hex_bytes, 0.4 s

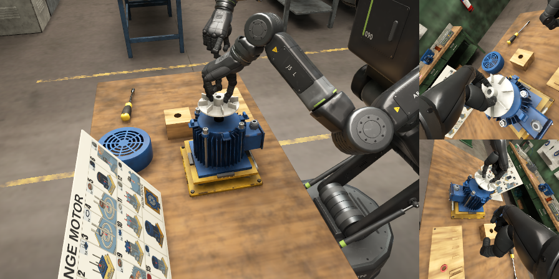R 32 439 952, 0 100 0, -40 0 -92, 24, tips 17 19 106, 17 74 107, 6 44 74, -10 40 66, -21 39 60. L 17 448 718, 0 100 0, 98 0 -19, 13, tips 15 -27 124, 15 -64 125, 7 -45 63, -10 -43 56, -22 -42 51. Base. Camera 702, -1 64 77, 100 1 0

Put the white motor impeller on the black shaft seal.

8028037FF800800800BEC8008008008008008008008008008008008008008008007F980481A800800800FFF800800800800800800800800800800800800800800800800800800
